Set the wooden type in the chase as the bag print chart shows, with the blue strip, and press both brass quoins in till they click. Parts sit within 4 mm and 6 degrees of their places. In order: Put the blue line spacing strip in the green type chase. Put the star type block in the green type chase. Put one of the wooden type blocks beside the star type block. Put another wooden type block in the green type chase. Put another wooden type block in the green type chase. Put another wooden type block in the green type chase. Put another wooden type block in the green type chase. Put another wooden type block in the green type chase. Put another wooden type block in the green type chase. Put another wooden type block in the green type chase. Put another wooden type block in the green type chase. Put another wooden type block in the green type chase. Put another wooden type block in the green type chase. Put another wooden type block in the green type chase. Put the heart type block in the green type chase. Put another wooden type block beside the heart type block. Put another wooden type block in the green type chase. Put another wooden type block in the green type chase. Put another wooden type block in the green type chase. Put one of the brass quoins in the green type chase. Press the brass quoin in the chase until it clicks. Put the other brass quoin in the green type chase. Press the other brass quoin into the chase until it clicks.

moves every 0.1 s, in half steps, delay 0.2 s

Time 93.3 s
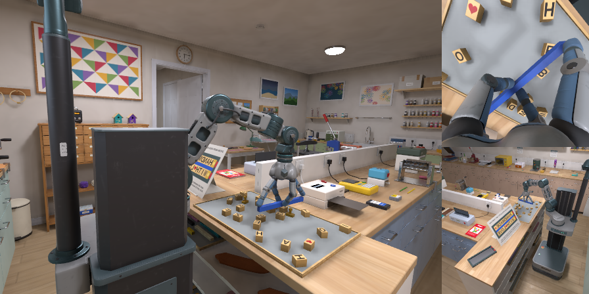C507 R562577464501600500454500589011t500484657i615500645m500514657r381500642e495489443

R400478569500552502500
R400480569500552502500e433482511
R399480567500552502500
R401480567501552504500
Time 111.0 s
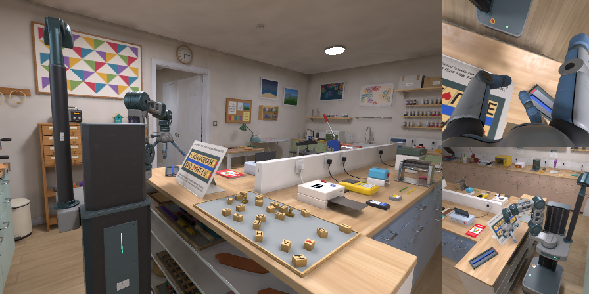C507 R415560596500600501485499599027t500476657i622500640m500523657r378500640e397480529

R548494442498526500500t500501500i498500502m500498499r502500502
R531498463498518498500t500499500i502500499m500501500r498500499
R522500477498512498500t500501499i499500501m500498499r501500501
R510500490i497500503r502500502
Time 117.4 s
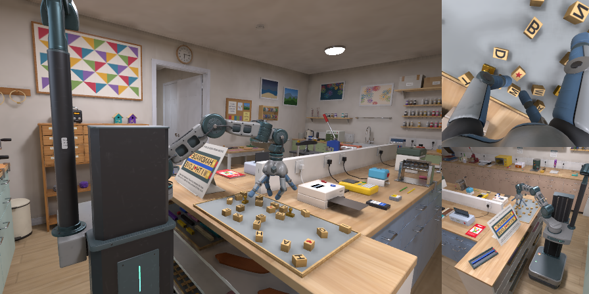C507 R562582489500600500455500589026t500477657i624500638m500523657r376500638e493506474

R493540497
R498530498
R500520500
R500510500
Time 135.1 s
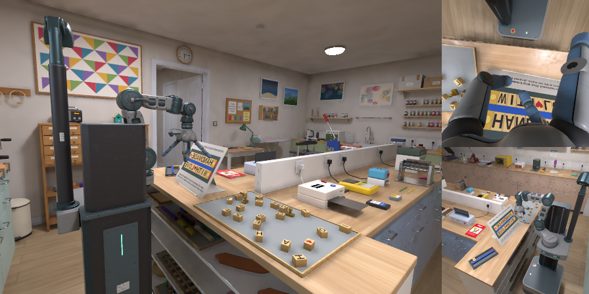C507 R458553543499600500505500600027t500477658i624500638m500523658r376500638e399481502

R600520427500498498500
R602522431500492498500
R603526435500486498500e580508515
R605528442500482498500e587514517
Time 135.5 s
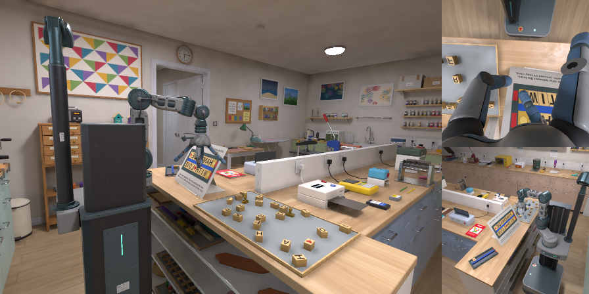C507 R478557527499600501508499600027t500477658i624500638m500523658r376500638e410480503

R609534456498480498500e596524510
R612542478497478496500
R610548501499478496500
R604552528499476496500
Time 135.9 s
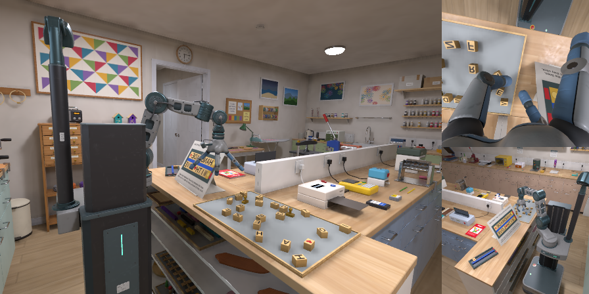C507 R501563515498600500495500600027t500477658i624500638m500523658r376500638e429483505

R596554544500476498500
R581548547500480498500
R563540540499484496500
R541526531501488496500
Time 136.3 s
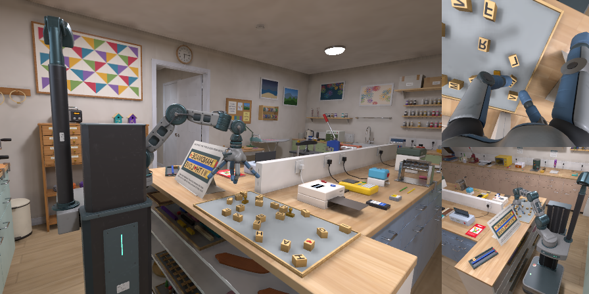C507 R522574520498600500479500598027t500477658i624500638m500523658r376500638e450495509

R525516522
R513506512500496498500
hold
hold
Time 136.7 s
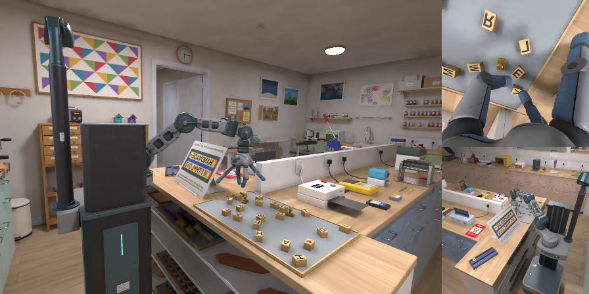C507 R530580525499600500472500596027t500477658i624500638m500523658r376500638e459504513

hold
hold
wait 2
R493514497500504500500
R489528496500508500500
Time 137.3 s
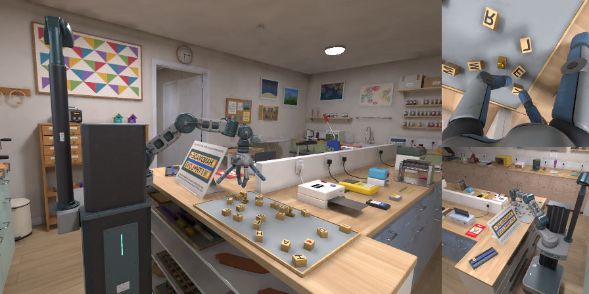C507 R530579526500600500471500596027t500477658i624500638m500523658r376500638e460505514

R487538494500508500500
R487544494500508498500
R491544494
R493540497500502500500
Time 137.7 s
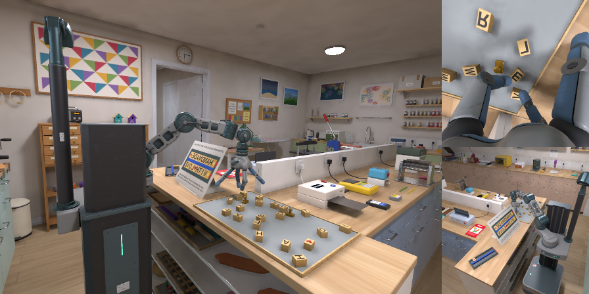C507 R528584525500600500475500597027t500477658i624500638m500523658r376500638e459504514

R498530498
R498520500
R500510500
hold
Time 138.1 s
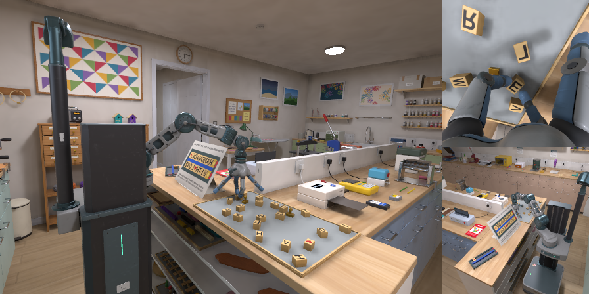C507 R527593524500600500477500597027t500477658i624500638m500523658r376500638e459505513

hold
R500500500t500505500m500494500
hold
Rt500506500m500494500
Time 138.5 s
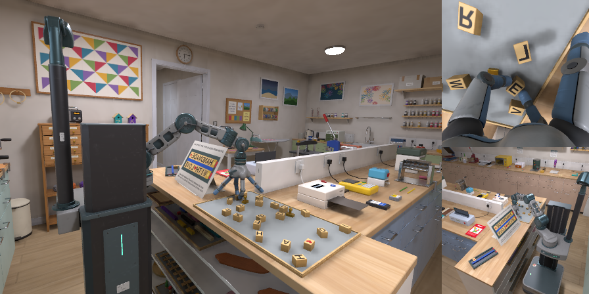C507 R527594524500600500477500597026t500478658i624500638m500523658r376500638e460505513

Rt500502499m500496498
Rt500503498i496500503m500495497r502500502
Ri495500504r504500503
Ri494500505r504500504
Ri495500504r504500503
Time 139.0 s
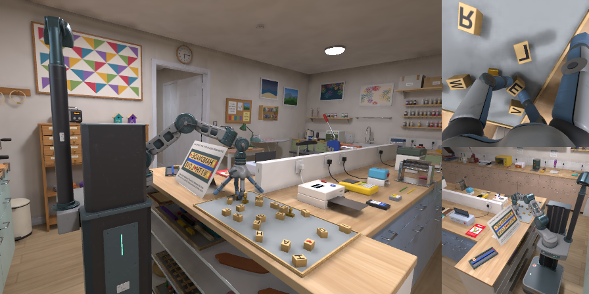C507 R527594524500600500477500597021t500480658i622500640m500520658r377500639e460505513

Ri496500504r506500505
Ri496500503r504500503
R500492500r505500503
R500476500
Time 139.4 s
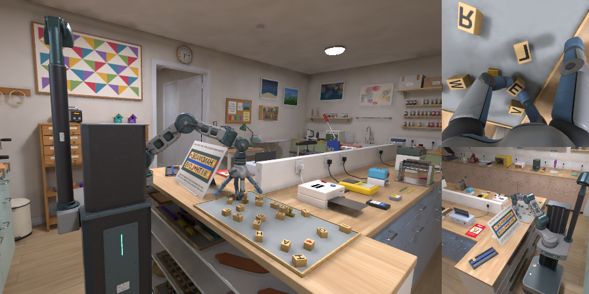C507 R527594524500600500477500597021t500481658i617500644m500520658r383500644e460505513

R498456500500502500500
R496434499e482482489
R482430489500508500500
R460438475500516500500
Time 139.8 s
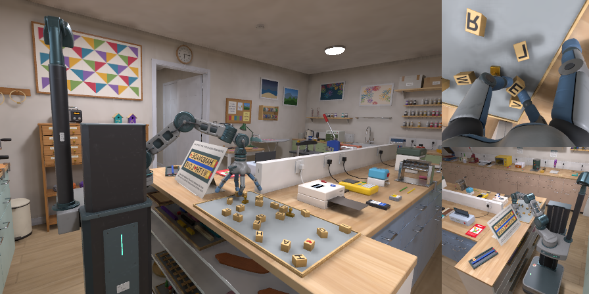C507 R527588524500600500478500598021t500481658i614500646m500520658r386500646e458503513

R436446464500524500500
R414444456500530502500
R396444459500532502500
R385446478500528502500
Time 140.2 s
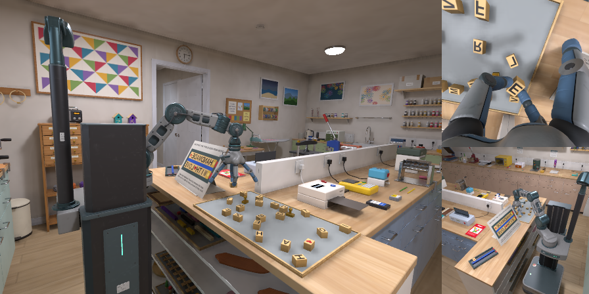C507 R517575519501600500491500600021t500481658i614500646m500520658r387500646e449494509

R380452503500520502500
R381458526500512502500
R385466545e397482496
R387470559499498504500
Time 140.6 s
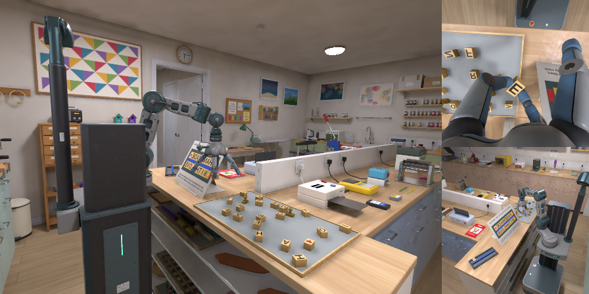C507 R493564516502600500509500600020t500481658i614500646m500520658r387500646e426483505

R391476567499492504500
R394480574501486504500
R398482580501478504500
R402484583500474502500
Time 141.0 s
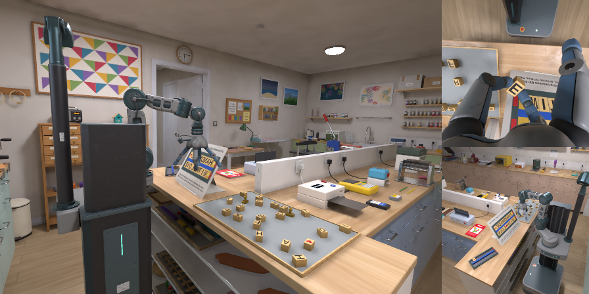C507 R470558528501600500507500600020t500481658i614500646m500520658r387500646e404480504

R414486578500472502500
R428490567500474502500e484510491
R447494551501478504500e496506493
R464496534501486504500e500502498
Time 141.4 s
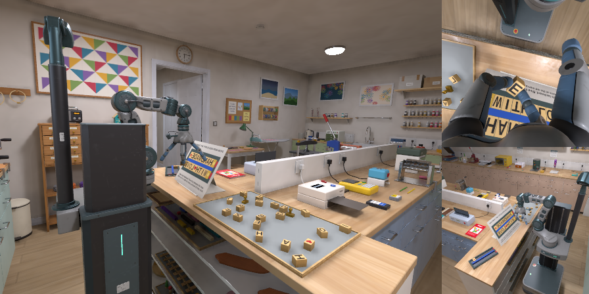C507 R451555544502600500489500599020t500481658i614500646m500520658r387500646e392483503

R481498518500492502500
R491500508
R498500502
hold
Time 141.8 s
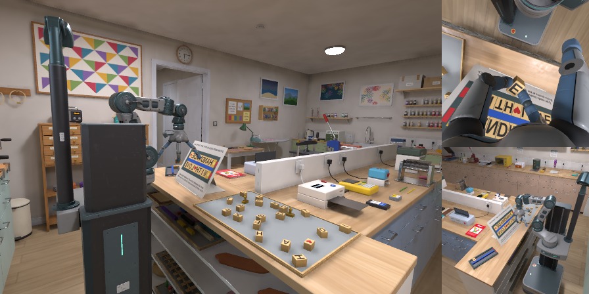C507 R444554550500600500481500598020t500481658i614500646m500520658r387500646e391484501

hold
B501500500
B509500500
B524500500
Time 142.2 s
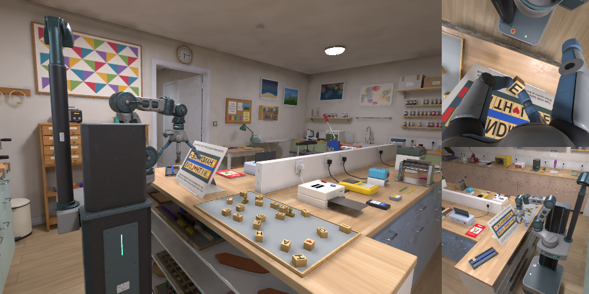C507 R444554551500600500480500598020t500481658i614500646m500520658r387500646e391484501

B538500501
B545500502
B544500502
B536500502
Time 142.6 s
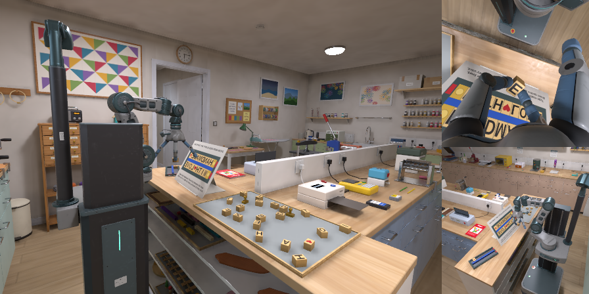C507 R437554561500600500480500598020t500481658i614500646m500520658r387500646e386484509

B521500501
hold
hold
hold
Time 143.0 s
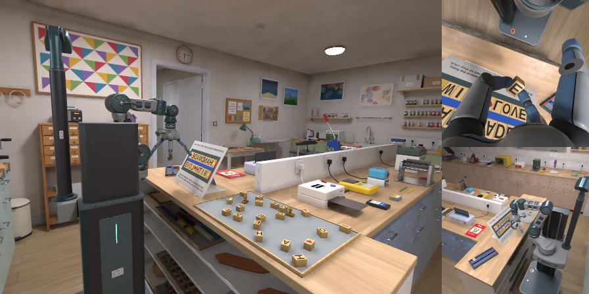C507 R429554572500600500480500598020t500481658i614500646m500520658r387500646e376484521

hold
hold
hold
R494500511500494500500
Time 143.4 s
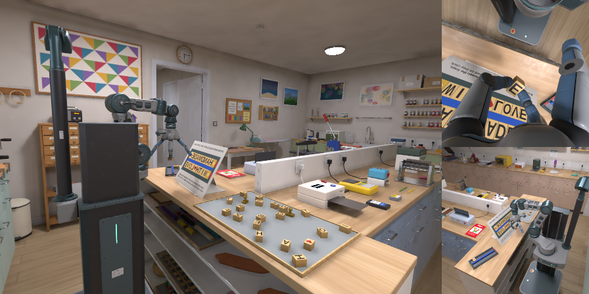C507 R429554571500600500480500598020t500481658i614500646m500520658r387500646e376484521

R487502525500484500500
R474504546500470500500
R463506569500458500500
R453510591500450500500
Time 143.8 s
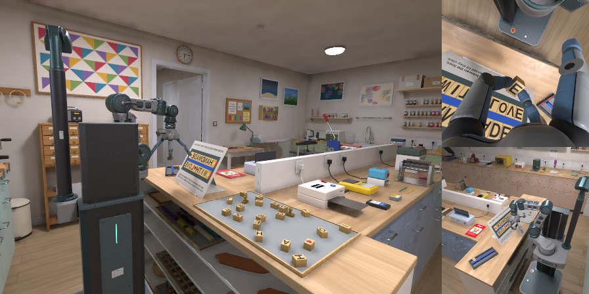C507 R427555574500600500472500596020t500481658i614500646m500520658r387500646e377484522

R450514606500446500500
R453518613500452500500
R460522616502464500500
R472528618
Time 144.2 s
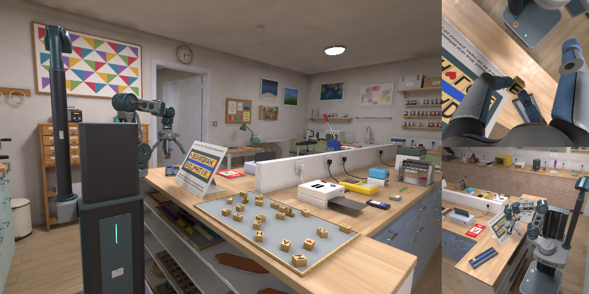C507 R418557594500600500440501580020t500481658i614500646m500520658r387500646e382482530

R485534617502502502500
R495540619502516502500
R501542618502524500500
R503544618502530500500
